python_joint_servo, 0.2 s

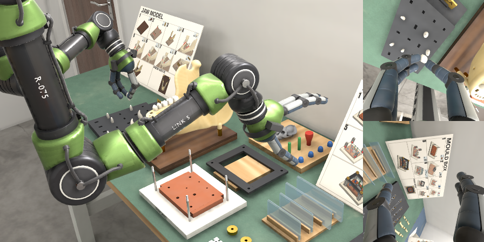R joints 12 -2 115 -3 -91 -5, 586 -334 261, 86 -18 -48, 49 -1 87, 126, tips 0 -75 146, 12 74 147, -12 74 147. L joints 26 8 92 40 -99 93, 498 351 139, 0 1 -100, 39 -92 -1, 10, tips 0 11 145, 12 -14 146, -12 -17 146. Torso joints 827. Base. Camera -93 -938 809, 45 74 -49, 82 -57 -10
right.servo_j([0.212, -0.035, 2.005, -0.056, -1.595, -0.080])
right.gripper.move(0.126)
right.move_thumb(0.000, -0.075, 0.146)
right.move_index(0.012, 0.074, 0.147)
right.move_middle(-0.012, 0.074, 0.147)
left.servo_j([0.461, 0.140, 1.599, 0.701, -1.734, 1.627])
left.gripper.move(0.010)
left.move_thumb(0.000, 0.011, 0.145)
left.move_index(0.012, -0.014, 0.146)
left.move_middle(-0.012, -0.017, 0.146)
torso.move(0.827)
base.move(0.000, 0.000, 0.000)

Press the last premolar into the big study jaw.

left.servo_j([0.331, 0.083, 1.750, 0.701, -1.704, 1.816])
left.gripper.move(0.000)
left.move_thumb(0.000, 0.006, 0.143)
left.move_index(0.012, -0.006, 0.143)
